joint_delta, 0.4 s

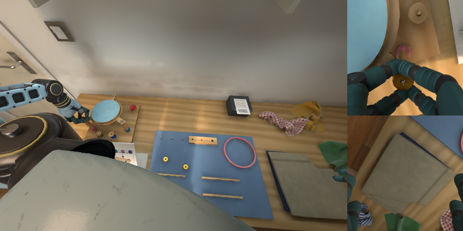R joints 86 94 -88 113 89 -88 -41, 377 -440 282, 0 0 -100, 50 87 1, 112, tips 19 -66 131, 19 66 131, -19 66 131, -19 -66 131. L joints 80 118 -114 98 90 -58 -15, 192 608 138, 0 0 -100, -99 -11 0, 0, tips 19 -3 127, 19 -9 130, -19 0 129, -19 7 131. Torso joints 806. Base. Head 29 57. Camera 112 32 713, 47 26 -84, 48 -88 0

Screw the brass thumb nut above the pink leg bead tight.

R500497501499500498503500i500500500m500500500r500500500 L502491491490503507499500t500489494i500527483m500523485r500469479 B500500500 E500499
